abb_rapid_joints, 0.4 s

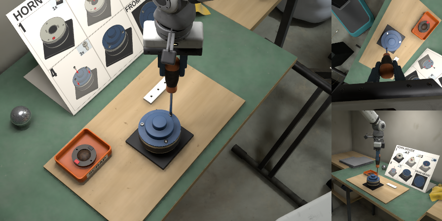R joints -25 25 106 0 49 53, 517 215 247, 0 0 -100, 47 88 0, 29. Torso joints 587. Camera 0 494 1014, 48 -24 -84, -45 -89 1
MoveAbsJ [-25.0,24.8,106.2,0.4,49.1,52.6], vmax, fine, tool0;
g_MoveTo 28.9;
Set_torso [587.0];

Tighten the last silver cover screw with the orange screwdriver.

MoveAbsJ [-25.1,24.8,107.0,0.3,48.0,109.4], vmax, fine, tool0;
g_MoveTo 0.0;
